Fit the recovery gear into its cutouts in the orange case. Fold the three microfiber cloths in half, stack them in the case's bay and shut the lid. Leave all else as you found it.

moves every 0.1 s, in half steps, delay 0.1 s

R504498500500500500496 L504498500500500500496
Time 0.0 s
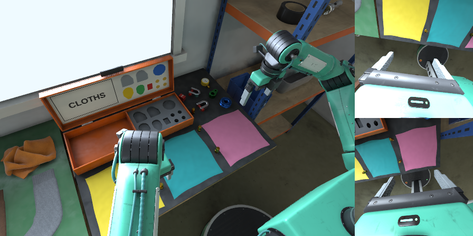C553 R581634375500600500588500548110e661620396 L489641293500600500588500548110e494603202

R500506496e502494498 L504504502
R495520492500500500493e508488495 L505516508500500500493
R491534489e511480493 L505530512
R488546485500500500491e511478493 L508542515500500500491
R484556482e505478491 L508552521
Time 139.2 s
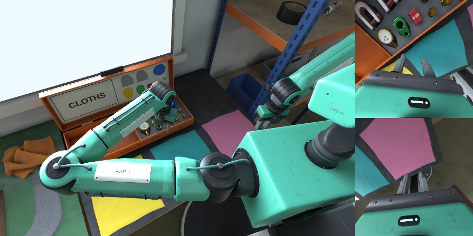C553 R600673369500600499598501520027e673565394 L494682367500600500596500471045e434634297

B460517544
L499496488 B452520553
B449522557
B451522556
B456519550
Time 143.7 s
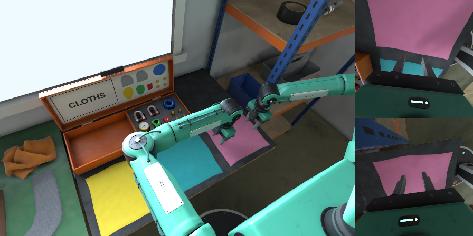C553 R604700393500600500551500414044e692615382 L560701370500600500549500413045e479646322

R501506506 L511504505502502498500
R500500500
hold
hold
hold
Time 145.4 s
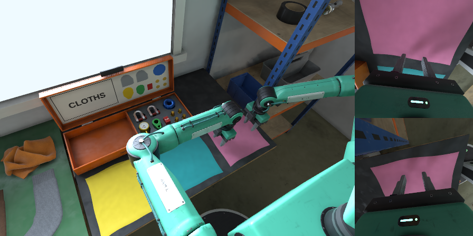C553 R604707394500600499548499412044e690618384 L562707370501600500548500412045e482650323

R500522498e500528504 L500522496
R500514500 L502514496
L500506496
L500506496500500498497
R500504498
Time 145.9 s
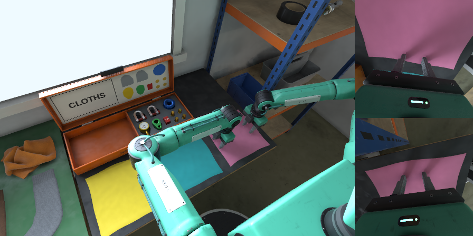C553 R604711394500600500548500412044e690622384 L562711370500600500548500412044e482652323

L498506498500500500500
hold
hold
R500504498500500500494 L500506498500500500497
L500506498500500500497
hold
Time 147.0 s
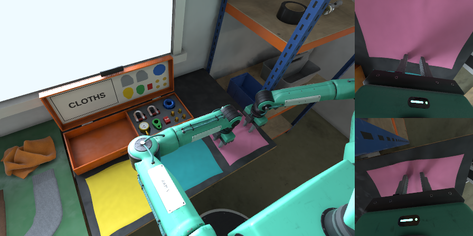C553 R604711394500600500548500412034e690622384 L562711370500600500548500412033e482653323

R500504498500500500495 L498506498500500500495
hold
hold
hold
R500504498500500500493 L498506498500500500494
hold
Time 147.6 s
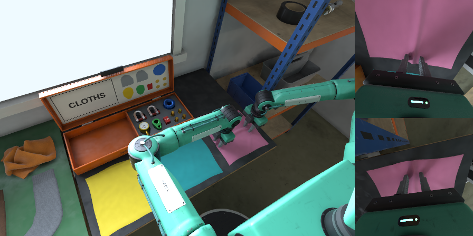C553 R604711394500600500548500412023e690622384 L562711370500600500548500412024e482653323

hold
hold
R500504498500500498495 L498506498500500500494
hold
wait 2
R500504498500502500495 L498506498500500500495
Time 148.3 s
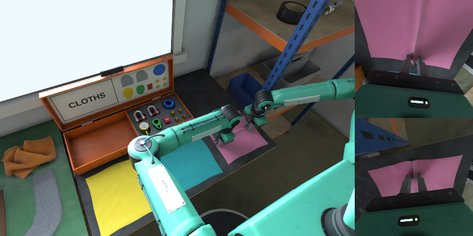C553 R604711394500600500548500412019e690622385 L562711370500600500548500412018e482652323

hold
R500504496500500500500
hold
R500504498500500500495 L500506498500500500495
hold
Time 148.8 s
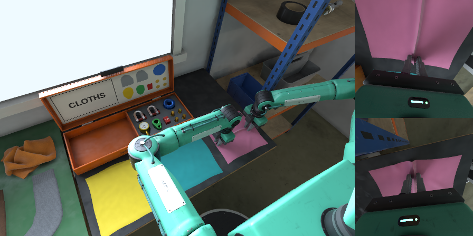C553 R604711394500600500548500412009e690622384 L562711370500600500548500412010e482652323

hold
hold
R500504498500500500497 L498506498500500500497
L498506498500500500497
R500504498500500500505 L500506496500500500503
Le500498500
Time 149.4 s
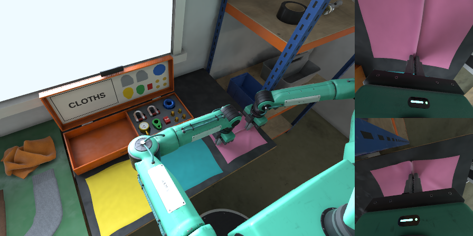C553 R604711394500600500548500412003e690622384 L562711370500600500548500412004e482652323

R500504498500500500497 L500506496500500500497
hold
hold
hold
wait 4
R502494496 L500496496
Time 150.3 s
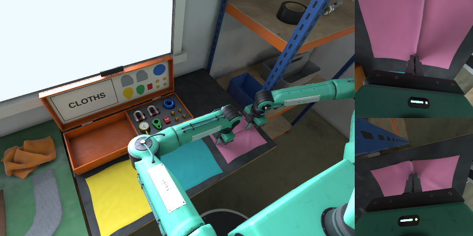C553 R604711394500600500548500412002e690622384 L562711370499600500548501412002e482652323

R502484496 L500486496
R500472498 L498472496
R500462498 L498462496
R500454498 L496456496
R500454498 L496452498
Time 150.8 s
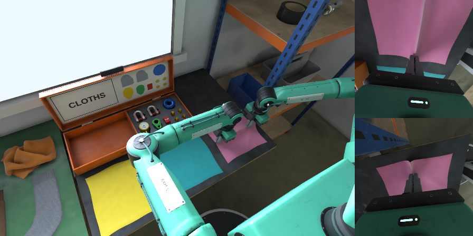C553 R604705394500600500548500412002e692621383 L562705370500600500548500412002e482649323

R500454496 L496450498
R498452496 L498450496500500500500
R498452496 L497450494
R500452496e500480496 L497450494e498470502
R498450496 L497450494
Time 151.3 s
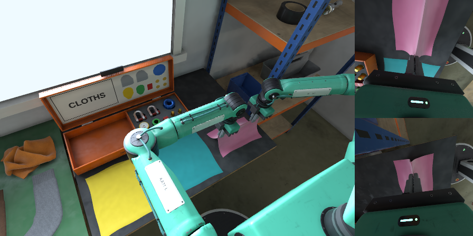C553 R604692393500600500548500412002e694617381 L561692370500600500548500412002e481643324

R497450494 L497452494
R497450494 L497452492
R497452494 L497450492
R497450492 L497450490
R497452490 L495452490
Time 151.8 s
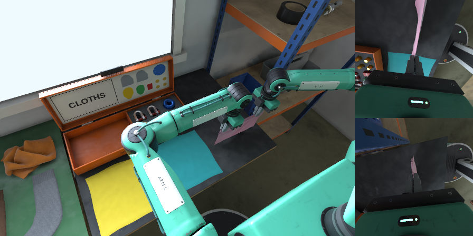C553 R603679393500600500548500412002e695612380 L561678369500600500548500412002e480635324

R495456492e494482499 L495458490
R495464492e494480499 L495464492
R497472494 L495474494
R500482496 L495482494
R500490498 L496490496
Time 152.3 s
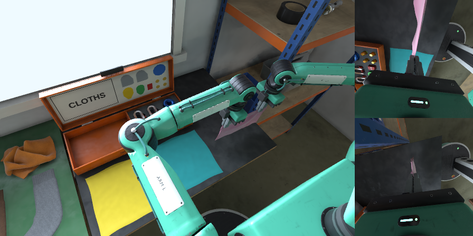C553 R603669391500600500548500412002e695608379 L560669367500600500548500412002e480630323

hold
hold
hold
hold
hold
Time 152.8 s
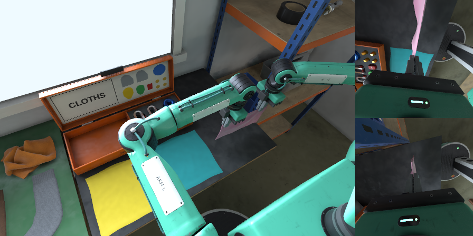C553 R602669391500600500548500412002e695608379 L560668367500600500548500412002e479629323

hold
hold
hold
hold
hold
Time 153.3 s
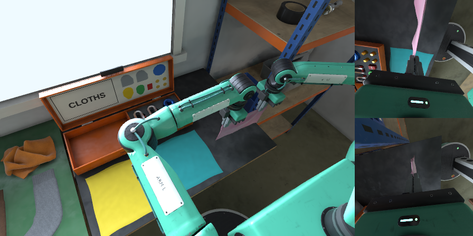C553 R602669391500600500548500412002e695608379 L560668367500600500548500412002e479629323

hold
B500503500
B500511500
B500523500
R493496495 B500536500
B500546500
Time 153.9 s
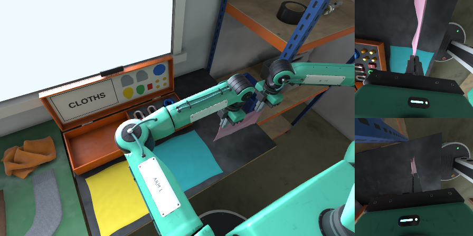C553 R599669389499600500548500412002e690607376 L556668365500600500548500412002e475629321

B500553499
B501559499
B501563499
B500563500
B500561500
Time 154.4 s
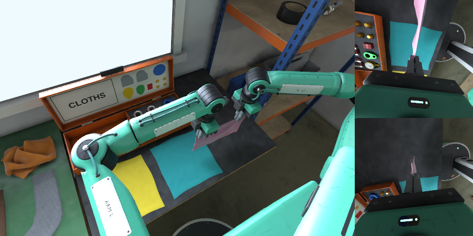C553 R572669375500600500547500412002e664607362 L529668351500600500547500412002e448629307

B500557500
B500550500
B500541500
B501531499
B501519500
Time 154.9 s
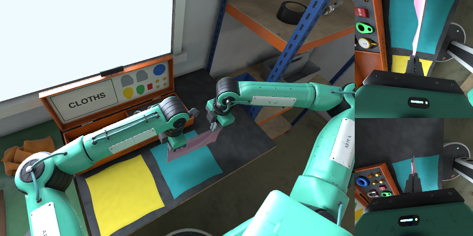C553 R545668361500600500547500412002e638608348 L503668337500600500547500412002e423629293

hold
hold
hold
hold
hold
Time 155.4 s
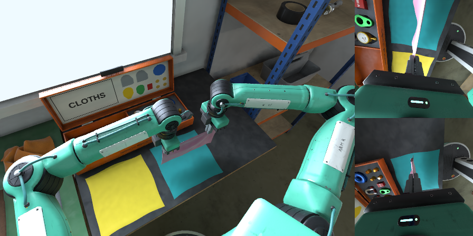C553 R542669359500600500547500412002e634608346 L499668335500600500547500412002e419629291

hold
hold
hold
R500498498
hold
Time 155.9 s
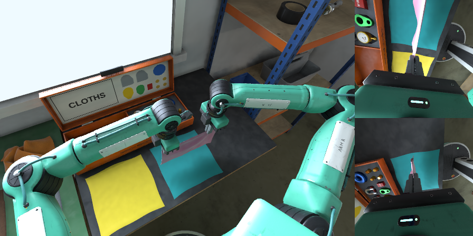C553 R542669359500600500547500412002e634608346 L499668335500600500547500412002e418629291

hold
hold
hold
hold
hold
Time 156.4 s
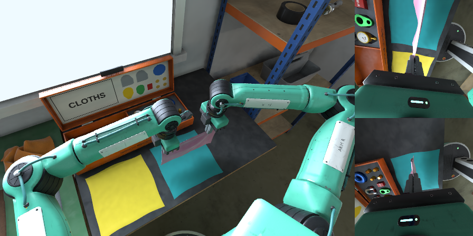C553 R542669359500600500547500412002e634607346 L499668335500600500547500412002e418629291

hold
hold
hold
hold
hold
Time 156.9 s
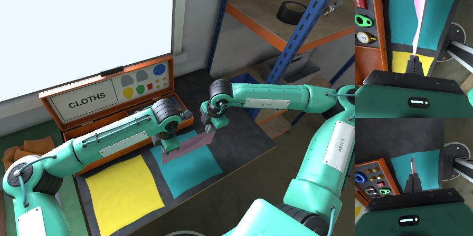C553 R542669359500600500547500412002e634607346 L499668335500600500547500412002e419629291

hold
hold
R485494492 L483496492502500500500
R468490485502500502500 L464492486502500502500
R446488482504498502500 L446490480504498502500
R432486481506498501500 L433488477504498504500
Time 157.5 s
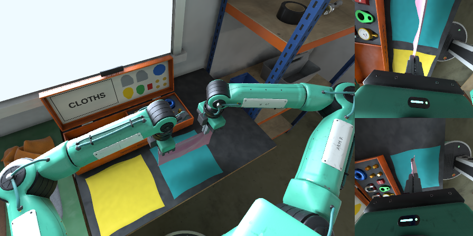C553 R537668357499600501547501412002e631606348 L494667334500600501548501412002e415629289

R421486480508500503500e428470526 L421486478506500503500e441474452
R418488480509500505500e422468522 L416484481506500503500e435458440
R416488483508498503500 L414486481507498505500e439474440
R414488485508498503500 L414490485507498505500e448490443
R415488491509498505500 L417490491507498505500
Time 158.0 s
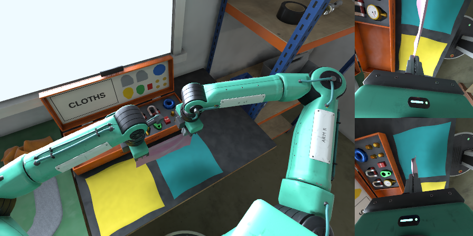C553 R515664353496600508548509413002e611598354 L472664329497600508548509413002e399623275

R417488497509498505500 L419490494509498505500
R420490502509498505500 L422490500509500505500
R422494504509500505500e424486506 L422494504509500505500
R424494508509500505500 L424496508509498505500
R429494509511500505500 L429496509509498507500
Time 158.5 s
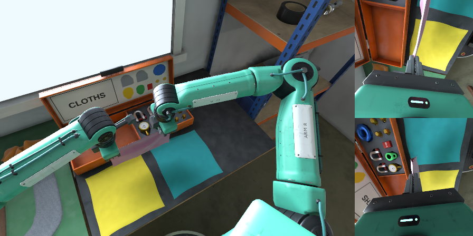C553 R492662353492599515549517414002e590594357 L450662329493599516549517414002e387623260

R433498513511500505500 L433494513509500507500
R436498519511500505500 L435492517509500505500
R436498525511500507500 L436494525509500505500
R435498531511498507500 L435496533511500507500
R432498541511498507500 L432498541513500507500
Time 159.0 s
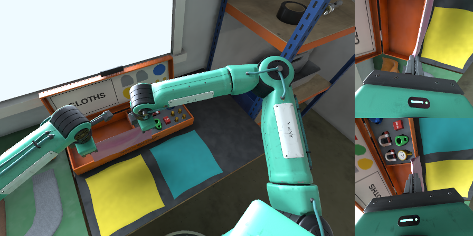C553 R473662359487596523548526416002e573593357 L431662335488597523548526416002e382624251

R427500550513500507500e437506493 L429500550513500507500
R425502556515500506500 L425504556513500509500
R426502562515500508500 L426506560513500509500
R430506564513500509500 L432506561513500507500
R438506563513500507500 L442506560513500507500
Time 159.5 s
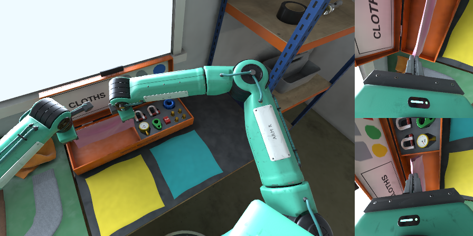C553 R453663374482592534546538420002e557596355 L410663350482592534546538420002e380627248

R448508558511500507500 L451506555511498507500
R459512551509500505500 L459508549509498505500
R472522543509500505500 L472520541508500503500
R481532534 L483532534506500503500
R489546525504500502500 L488544523504500504500
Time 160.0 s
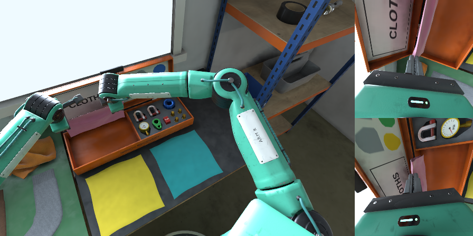C553 R441668387478589540544546423002e545603354 L398668364479589541544546423002e382631253

R494554519504500502500 L494552517
R497546510 L497544510
R501530506 L500530504
R502516502 L502512500
hold
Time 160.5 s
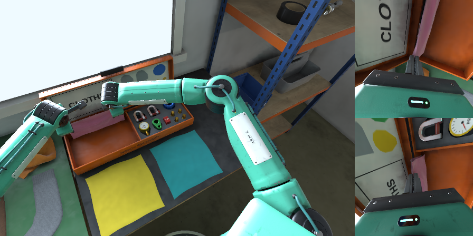C553 R438679391477588542544548424002e542611354 L396679367478588542544547424002e383637254

L502498500
hold
hold
hold
hold
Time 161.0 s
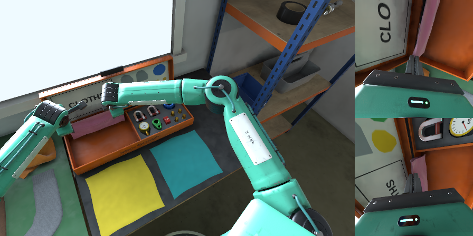C553 R438680391477588542544548424002e542611354 L396679367478588542544547424002e383637255

hold
hold
hold
hold
R504504498 L502504498
R506510497 L502510496502500502500
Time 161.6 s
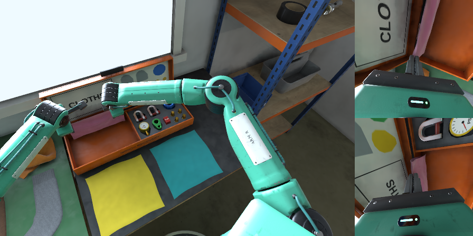C553 R438680391477588542544548424002e542611354 L396679367478588542544547424002e383637255

R505516493 L503518494
R505520489 L507520491
R508522485 L509522487e500508500
R512522483 L512522483498500500500e497504494
R516522476e502502502 L514520478
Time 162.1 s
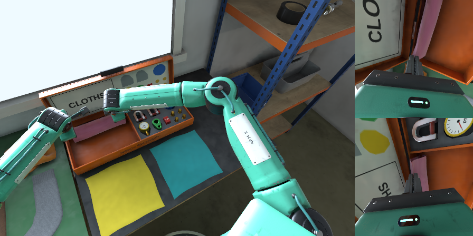C553 R440685389477588542544548424002e542613355 L397685365477588542544548424002e383639253

R517520472498500498500 L515520472498500498500
R517518472 L515520472498500498500
R517522474498500498500 L515520474498500498500
R516522476496500498500 L516520476
R516522478 L516524476496500498500
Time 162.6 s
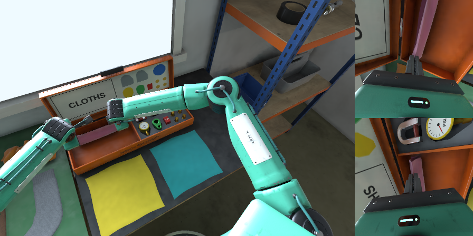C553 R443692382478589541545546423002e544613356 L401691358479589541544546423002e381641249

R514522476498500498500 L516524476
R514522476498500498500 L516522478496500498500
R514522476496500498500 L514524476
R514520478496500498500 L514526476496500498500
R514522476496500498500 L514524476
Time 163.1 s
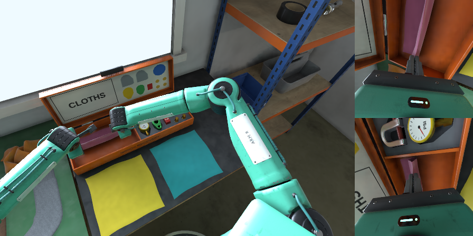C553 R447698376480590537546543422002e545615357 L404699352480590538545543422002e380644246

R516524476496500498500 L516524476496500498500
R516522476496500498500 L516524476496500498500
R514520476496500498500 L514522476496500498500
R512520481 L510518479498500498500
R512518483498500498500 L508514483498500498500
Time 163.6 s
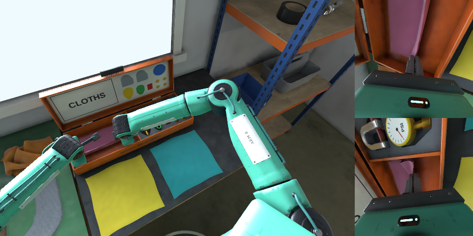C553 R450705370481592534546539420002e546617357 L408706346481592534546539420002e379647243

R511512487 L509508487
R507506491 L507504491498500500500
R506502495 L504502496
L502500498
hold
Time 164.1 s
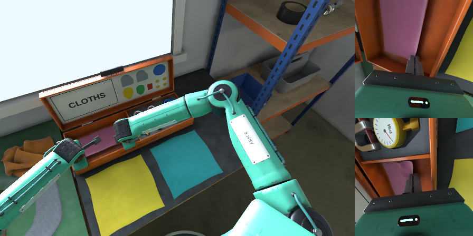C553 R451708367482593533546538420002e546619358 L409708344482593533546537419002e379649242

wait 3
R504498502 L504496500
hold
hold
R504498500
hold
R504498500500500500514 L502498498500500500514
hold
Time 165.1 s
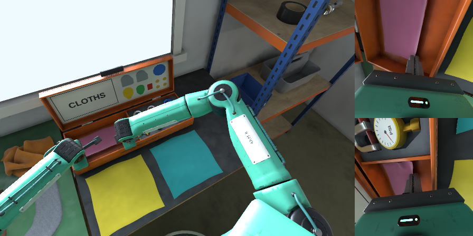C553 R452708368482593533547538420002e546619358 L409708344482593533546537419002e379649242

L502498500
hold
hold
hold
R505488491 L505488493
R508478485 L509476487
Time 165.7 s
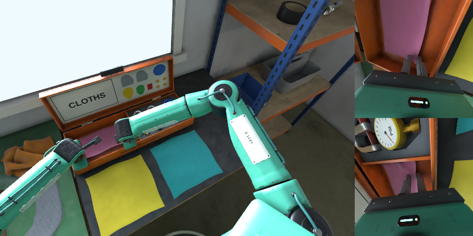C553 R452708368482593533547538420016e547619358 L409708344482593533546537419016e379649242

R510468483498500500500 L510466485
R510460483496500498504 L510460485498500498504
R508456485496500496500e504474496 L509456487496500498500e498476502
R507456487494500497500 L507454489494500497500e499472506
R509454487494500497500 L509454487492500497500
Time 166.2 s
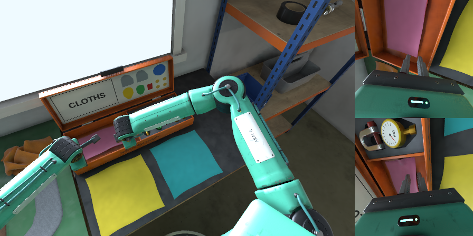C553 R454699364483594531547535419020e549613358 L411699340483593532546536419020e377644240

R511454487492500497506 L510456485492500497506
R509454487491500495500 L512456485491500495500
R509458487491500495504 L510456485491500495504
R507466489494500497500 L507464489494500497500
R507476493496500496500 L505476491494500499500
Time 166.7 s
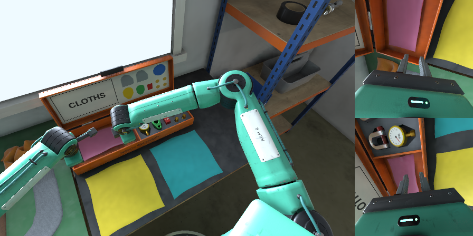C553 R455688360487596525548528417030e551607357 L413689337487596525548528417030e377638241

L504488496
hold
hold
hold
R518498496498502500505 L518496496498500498505
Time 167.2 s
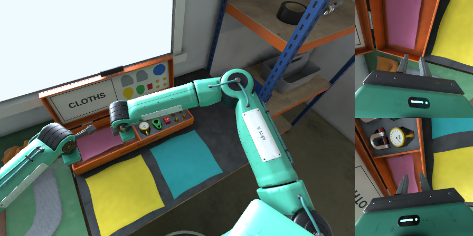C553 R456684359488597522549525416030e552606357 L413685335488597522548525416030e377637241

R536496494496502498506 L536496494
R558496494494502499500 L557496492496500498500
R572498493494502497504 L574498492494502497505
R584500493494502497500e566494511 L586498493492502497500
R590500491492502497503e575494510 L590500493491502495500
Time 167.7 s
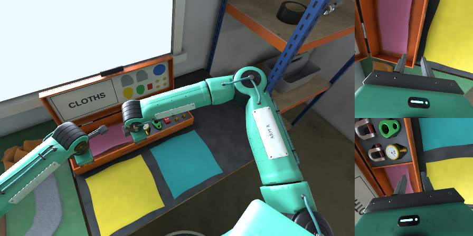C553 R467684358490598518548521415040e562605359 L425684334490598519548521415040e379637246

R594500492491502495500e577498508 L592502492491502495500
R594500494491500495500 L592502492492502497504
R592502496491500495500 L590502493492502497500e532500553
R594502496491502495500 L590502493491500495500e536498555
R592502494492500497500 L592504494493500495500
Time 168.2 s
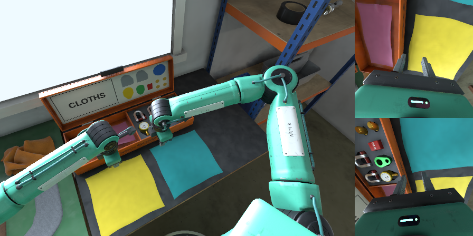C553 R495685357494599510547512413043e584604361 L452685332494599510547511413044e387638261

R594504496494500497504 L592508496494500497500
R599508500493500495500 L594510498494500497500
R599514500491500495500e587516483 L594514498493500495500
R595518502491500495497e582516479 L590518499493500495500
R589524505493500495500e576522478 L584522499494500497500
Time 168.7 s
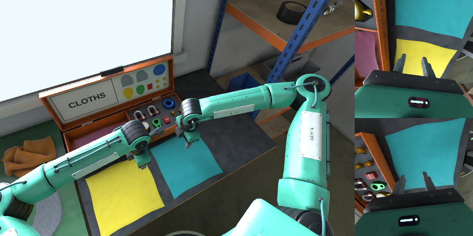C553 R519687356497600504548505412047e610608358 L475688332498600504548505412044e400640277

R581528504e568526477 L579526502496500498500
R570532501498500496500 L571528505498500498500
R554536500 L555532502
R538540500 L538538500
R522534500 L524534501
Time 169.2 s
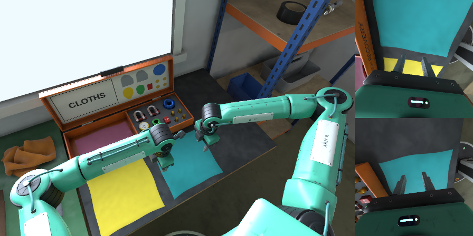C553 R541697358500600500548500412044e629615351 L497697333499600500548500412044e415645288

R514524499 L514526501
R506512497 L506514497
L502502498
hold
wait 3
L498498496
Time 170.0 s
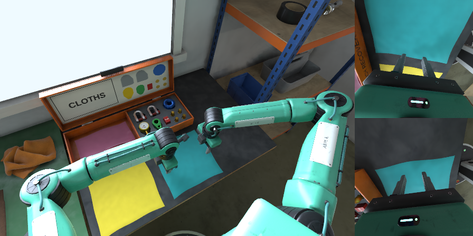C553 R543702358500600500548500412044e631618350 L500702334500600500548500412044e418649289

R496498496
hold
L498498498
hold
hold
R500504498 L500506498
